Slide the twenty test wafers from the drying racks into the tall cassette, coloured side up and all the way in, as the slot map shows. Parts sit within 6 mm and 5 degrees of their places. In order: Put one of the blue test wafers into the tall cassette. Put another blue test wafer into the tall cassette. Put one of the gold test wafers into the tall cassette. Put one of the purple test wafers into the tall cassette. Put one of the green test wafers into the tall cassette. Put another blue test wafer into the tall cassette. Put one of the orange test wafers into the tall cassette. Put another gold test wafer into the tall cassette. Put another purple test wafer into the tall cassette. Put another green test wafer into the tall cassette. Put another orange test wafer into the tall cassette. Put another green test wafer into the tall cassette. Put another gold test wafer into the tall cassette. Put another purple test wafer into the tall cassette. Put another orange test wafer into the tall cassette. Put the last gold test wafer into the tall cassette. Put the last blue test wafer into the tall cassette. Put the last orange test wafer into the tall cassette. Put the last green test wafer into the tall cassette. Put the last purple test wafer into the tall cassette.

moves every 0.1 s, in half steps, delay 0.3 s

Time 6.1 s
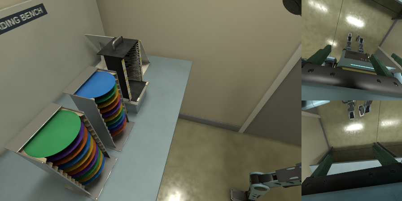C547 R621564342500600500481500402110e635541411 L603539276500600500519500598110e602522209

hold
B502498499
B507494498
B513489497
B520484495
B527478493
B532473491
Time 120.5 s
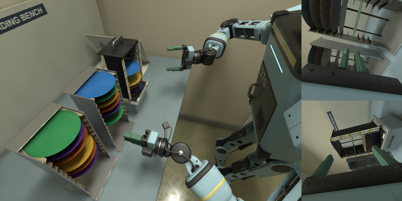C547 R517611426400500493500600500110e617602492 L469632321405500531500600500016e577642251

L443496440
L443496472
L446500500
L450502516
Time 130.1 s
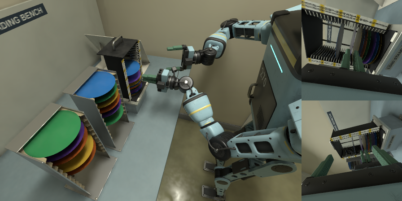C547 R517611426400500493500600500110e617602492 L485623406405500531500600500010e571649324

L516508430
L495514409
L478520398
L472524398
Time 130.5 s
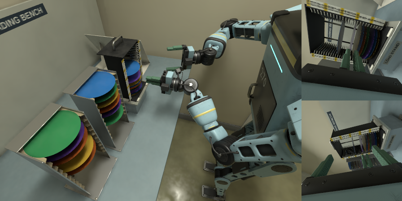C547 R517611426400500493500600500110e617602492 L491623401405500531500600500014e574652319

L469524403
L469522407e496498413
L468520405
L464518404
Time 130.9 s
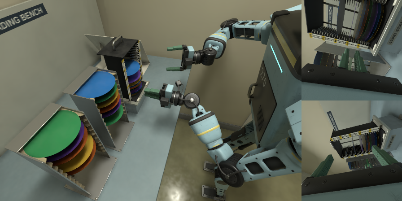C547 R517611426400500493500600500110e617602492 L487628377405500531500600500016e576656296

L453510418
L443506438
L438500469
L442496497
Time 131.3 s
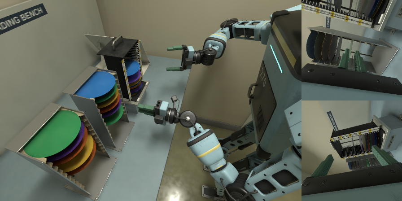C547 R517611426400500493500600500110e617602492 L479632357405500531500600500016e574654279

L449496512
L456500514
L466500511
L475502508
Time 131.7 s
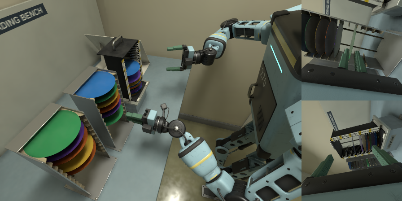C547 R517611426400500493500600500110e617602492 L467632352405500531500600500016e567650279

L487502504
hold
hold
hold
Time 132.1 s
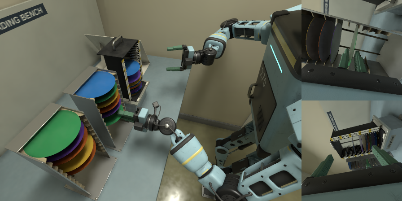C547 R517611426400500493500600500110e617602492 L460632354405500531500600500016e564649282

L500500500500500500484
hold
L500500500
hold
hold
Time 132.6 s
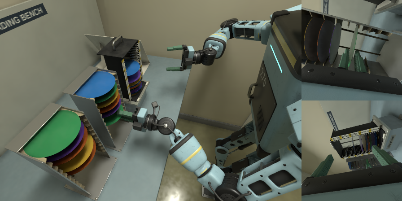C547 R517611426400500493500600500110e617602492 L460632354405500531500600500009e563649282

hold
L504500499
L511498496
L524496490
L538496486
L547498483
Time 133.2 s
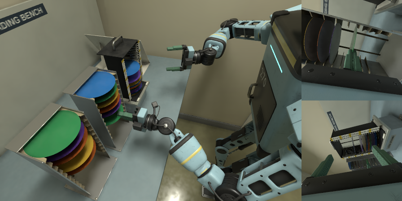C547 R517611426400500493500600500110e617602492 L460632354405500531500600500000e564649282

L553498483
L557500480e536508468
L563502480
L569500478
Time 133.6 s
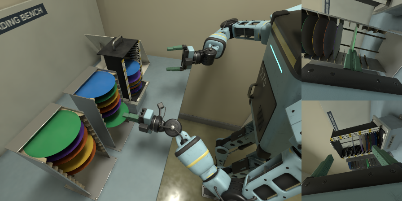C547 R517611426400500493500600500110e617602492 L469631351405500531500600500000e570651276

L573498477
L575498485
L577498499
L574500523
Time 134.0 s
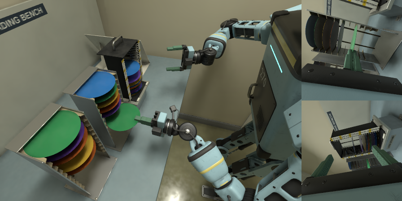C547 R517611426400500493500600500110e617602492 L481632347405500531500600500000e578653270

L566500550
L553488574e517522566
L536472589
L528460596
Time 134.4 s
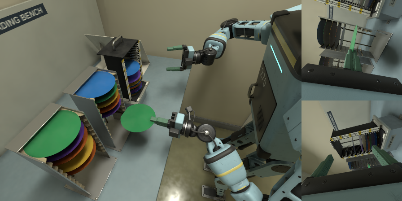C547 R517611426400500493500600501110e617602492 L500631348405500531500600500000e591657271

L529456598
L531456597
L528460596
L519472595
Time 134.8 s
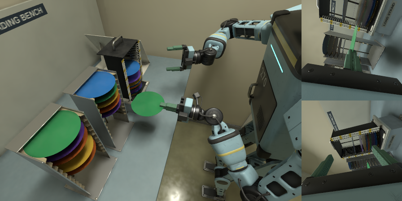C547 R517611426400500493500600500110e617602492 L508625367405500531500600500000e590660292

L506488592
L485498580
L460498561e463480549
L443500539
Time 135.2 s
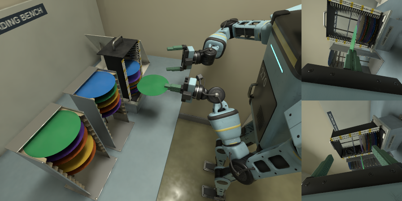C547 R517611426400500493500600500110e617602492 L513618388405500531500600500000e589658313

L441502525
L451502518
L468502510
L482502503
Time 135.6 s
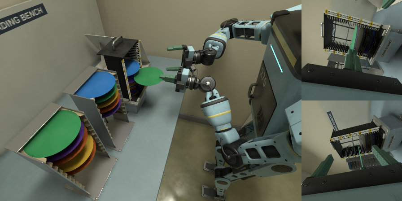C547 R517611426400500493500600500110e617602492 L504618400405500531500600500000e581654321

hold
L498500501
L500500500
hold
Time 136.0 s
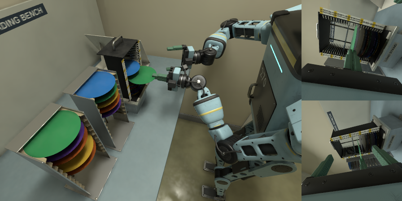C547 R517611426400500493500600500110e617602492 L498618402405500531500600500000e578653322

L498500501
L496500501
L489498504
L480496509
L472496511
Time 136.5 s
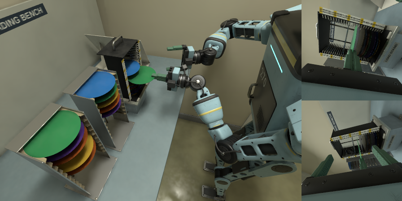C547 R517611426400500493500600500110e617602492 L497618402405500531500600500000e578652323

L466498511
L464500511
L464500511
L464502511
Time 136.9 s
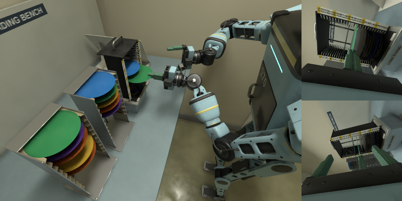C547 R517611426400500493500600500110e617602492 L492617404405500531500600500000e575651324

L464502511
L466502511
L468500510
L473500508
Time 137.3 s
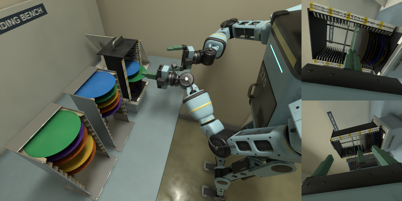C547 R517611426400500493500600500110e617602492 L483618407405500531500600500000e570647327

L483502505
L491502505
hold
hold
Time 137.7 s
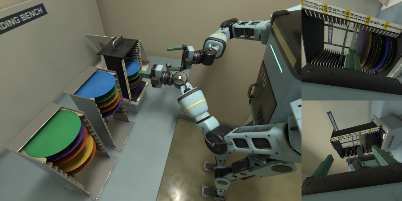C547 R517611426400500493500600500110e617602492 L477618409405500531500600500000e566644329

hold
L502500499498500501514
L500500500498500501510
hold
hold
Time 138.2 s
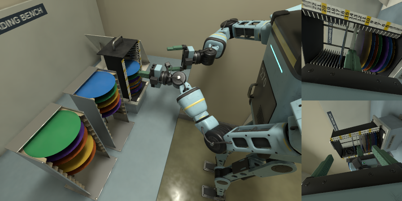C547 R517611426400500493500600500110e617602492 L477618409405500531500600500000e566644329

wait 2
L502500499
L506500498
L511500494
L518498492
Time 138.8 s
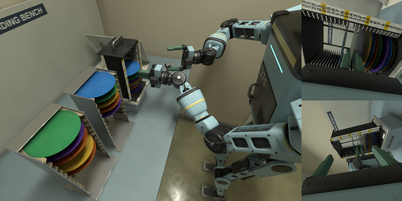C547 R517611426400500493500600500110e617602492 L477618409405500531500600499010e566644329

L525498492
L525498492
L521502493
L513502496
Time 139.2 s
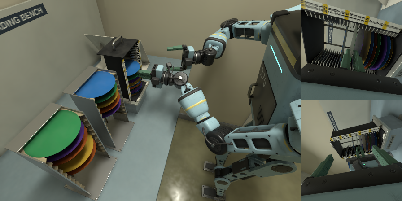C547 R517611426400500493500600500110e617602492 L479618408405500531500600499010e567645328

L506502498
hold
hold
L508500500
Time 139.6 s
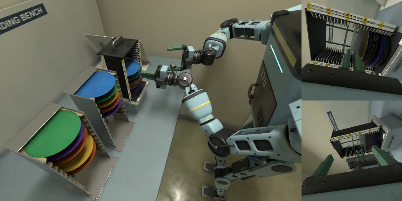C547 R517611426400500493500600500110e617602492 L484618407405500531500600500010e570647327

L519500494
L532502482
L537502463500500500506
L523502438
L501502416e503522430
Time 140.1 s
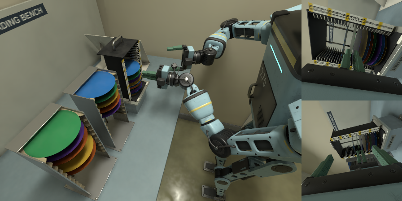C547 R517611426400500493500600500110e617602492 L487618406405500531500600499010e573649325

L483504405
L471506402
L467510401
L465510402
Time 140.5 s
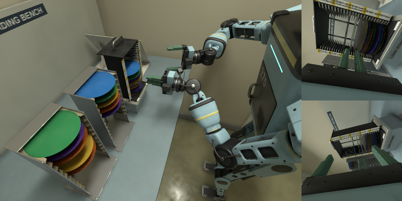C547 R517611426400500493500600500110e617602492 L490619391405500531500600499016e575654311

L468512403
L471510402
L473510401e498488408
L473508401
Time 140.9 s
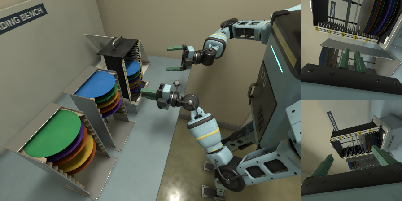C547 R517611426400500493500600500110e617602492 L483621370405500531500600499016e573655293

L471512400
L469516401
L467514401
L468510403
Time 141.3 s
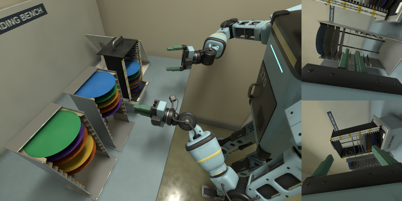C547 R517611426400500493500600500110e617602492 L478623351405500531500600499016e573653278

L466504404
L464500404
L464498404
L463498409
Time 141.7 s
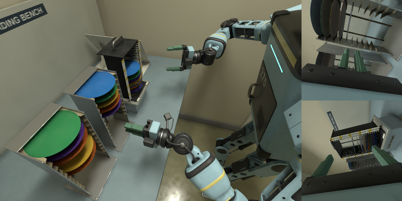C547 R517611426400500493500600500110e617602492 L470625327405500531500600499016e576645256

L455500422500498500500
L444498442
L441498472
L447502498500500500500
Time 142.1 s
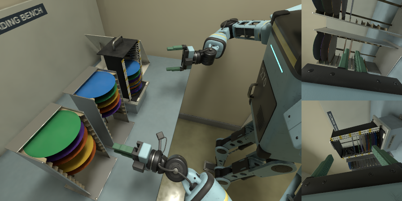C547 R517611426400500493500600500110e617602492 L463625310405500531500600499016e576638246

L453502511
L459500511
L466498506
L477502505
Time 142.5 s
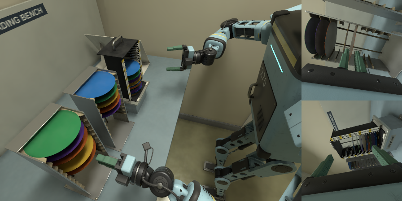C547 R517611426400500493500600500110e617602492 L450625303405500531500600500016e567634247

L489502504
hold
hold
L500500500500500500484
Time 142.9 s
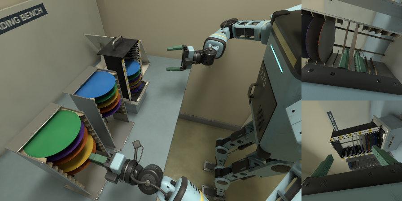C547 R517611426400500493500600500110e617602492 L444625304405500531500600500016e563633250

hold
hold
hold
hold
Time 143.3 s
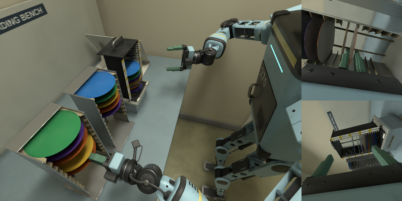C547 R517611426400500493500600500110e617602492 L444625304405500531500600500006e563633250

hold
L502498499
L506498498
L513498496
L527498492
L539498485
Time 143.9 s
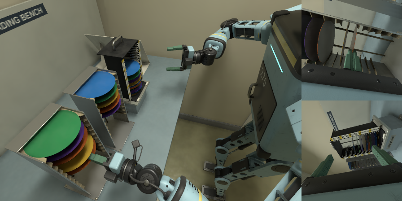C547 R517611426400500493500600500110e617602492 L444625304405500531500600500000e563633250

L547500483
L552498484
L557500482
L562502476
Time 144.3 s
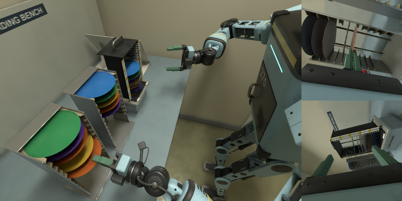C547 R517611426400500493500600500110e617602492 L451625302405500531500600500000e568633247

L566502475
L570502476
L573502485
L573502500
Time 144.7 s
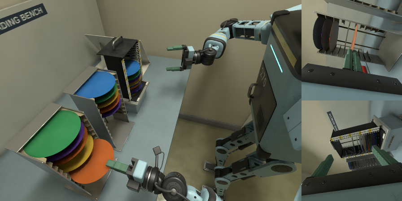C547 R517611426400500493500600500110e617602492 L465625297405500531500600500000e582634238

L567500525
L558498551
L545496576
L535496592
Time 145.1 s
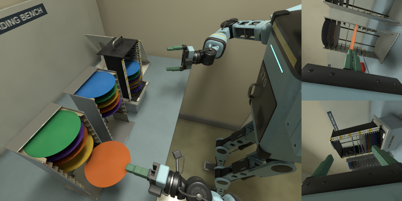C547 R517611426400500493500600500110e617602492 L479625296405500531500600500000e593634235

L531496599
L531496599
L533492599
L534490596
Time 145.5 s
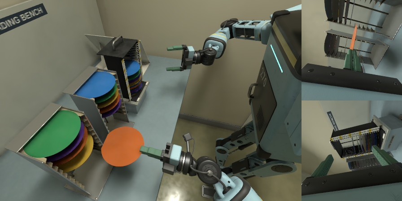C547 R517611426400500493500600500110e617602492 L489625315405500530500600500000e595644246

L534490594
L532492595
L529492598
L527492599
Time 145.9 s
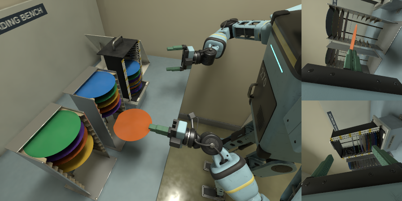C547 R517611426400500493500600500110e617602492 L496623334405500530500600500000e592652259

L527494600
L530496602
L536494600
L539494597e512502586
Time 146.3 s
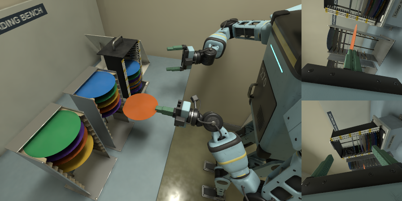C547 R517611426400500493500600500110e617602492 L503621358405500530500600500000e591660284

L536496596
L529500593e499494571
L514504592e477488562
L498504587e454482552
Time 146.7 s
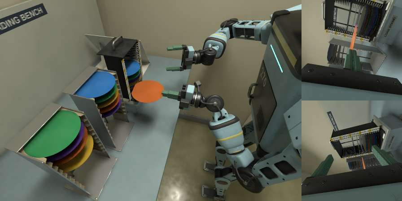C547 R517611426400500493500600500110e617602492 L510620379405500531500600500000e594660304

L472502570e439478540
L450502549e440478529
L443500531
L447498519
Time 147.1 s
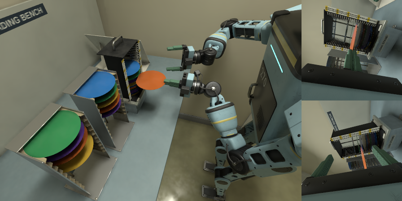C547 R517611426400500493500600500110e617602492 L511620396405500530499600500000e589658314

L462498512
L479500507
L490500503
hold
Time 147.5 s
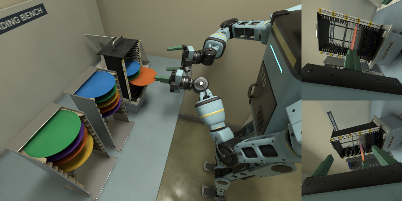C547 R517611426400500493500600500110e617602492 L499620402405500531500600500000e578653320

hold
hold
L496500501
L490500503
L482500503
